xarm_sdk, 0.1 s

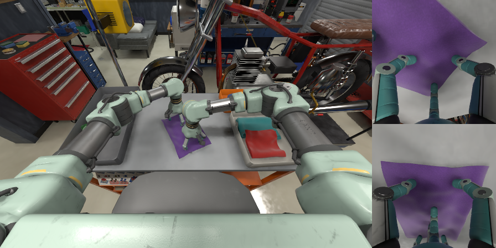R 445 -27 896, 0 0 -100, 1 100 0, 82, tips 0 -49 146, 42 26 146, -42 25 146. L 601 51 896, 1 0 -100, 1 100 0, 81, tips 0 48 146, 41 -24 146, -44 -24 147. Base. Head 0 52. Camera 102 0 1488, 61 0 -79, 0 -100 0
right.set_servo_cartesian([444.9, -27.1, 896.0, 179.8, 0.3, 179.4])
right.set_gripper_position(490)
right.move_thumb(0.0, -48.5, 146.4)
right.move_index(42.2, 25.5, 146.5)
right.move_middle(-42.4, 24.9, 146.4)
left.set_servo_cartesian([601.1, 51.4, 896.0, -179.7, 0.4, 179.7])
left.set_gripper_position(487)
left.move_thumb(0.0, 48.2, 146.3)
left.move_index(41.3, -24.2, 146.2)
left.move_middle(-43.8, -24.5, 146.7)
base.move(0.0, 0.0, 0.0)
head.move(0.0, 52.0)

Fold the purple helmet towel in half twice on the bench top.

right.set_servo_cartesian([416.5, -12.1, 894.7, 179.8, 0.2, 168.9])
right.set_gripper_position(497)
right.move_index(43.7, 25.5, 147.0)
right.move_middle(-42.1, 25.0, 146.4)
left.set_servo_cartesian([582.5, 37.2, 891.4, -179.9, 0.1, 169.2])
left.set_gripper_position(486)
left.move_thumb(0.0, 47.9, 146.2)
left.move_index(42.8, -24.4, 146.9)
left.move_middle(-41.7, -24.7, 146.7)
base.move(0.0, -0.1, 0.0)
head.move(-0.1, 52.0)
